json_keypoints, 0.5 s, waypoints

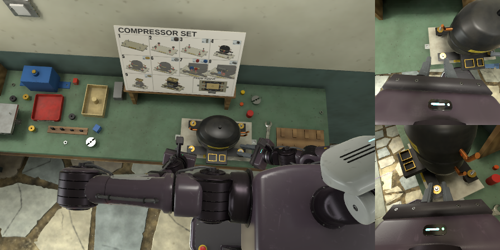R 323 74 59, 28 68 -67, 93 -37 1, 21. L 292 305 130, 56 -10 -82, -17 -98 0, 32. Base. Camera -15 275 1339, 32 2 -95, 5 -100 0
{"right": {"points": [289.8, -8.4, 139.5, 304.3, 81.4, 58.6, 342.6, 66.1, 59.0]}, "left": {"points": [224.3, 317.6, 228.0, 287.3, 279.6, 129.7, 296.3, 331.1, 129.4]}, "base": [0.0, 0.0, 0.000]}

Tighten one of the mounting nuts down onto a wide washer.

{"right": {"points": [330.0, -15.0, 139.8, 304.3, 72.1, 58.7, 345.5, 74.9, 59.1]}, "left": {"points": [224.1, 317.7, 228.0, 287.1, 279.7, 129.6, 296.1, 331.2, 129.4]}, "base": [0.0, 0.1, 0.000]}
